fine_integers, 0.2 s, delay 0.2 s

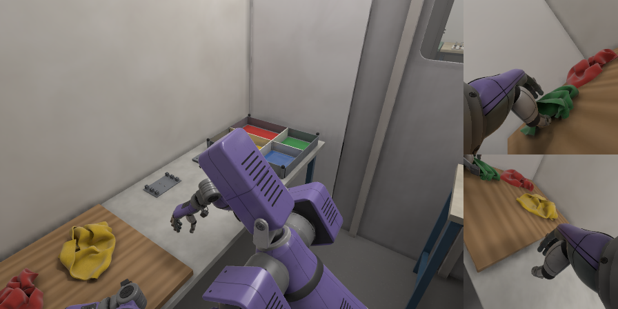R 494 -38 930, 2 1 -100, 91 42 2, 36, tips 15 21 125, 21 72 125, 4 72 125, -13 73 122. L 551 428 891, 41 49 -77, -49 -59 -64, 50, tips 14 -15 124, 21 -79 125, 4 -80 125, -13 -80 122. Base. Camera -118 514 1760, 48 -70 -52, -83 -56 -2
49407,-3828,93043,16776,26402,294,3591,1487,2131,12452,2078,7240,12497,389,7203,12550,-1268,7256,12174,55141,42752,89096,-23186,8452,-3003,4989,1448,-1462,12413,2149,-7936,12549,358,-7967,12521,-1261,-7963,12171,0,0,0

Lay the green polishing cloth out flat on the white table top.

49397,-3829,93041,16777,26405,296,3598,1478,2086,12430,2081,7234,12500,392,7209,12546,-1265,7185,12171,55965,43996,88503,-23198,8464,-3004,4958,1459,-1445,12413,2147,-7950,12550,360,-7972,12520,-1258,-7932,12174,1,-12,0
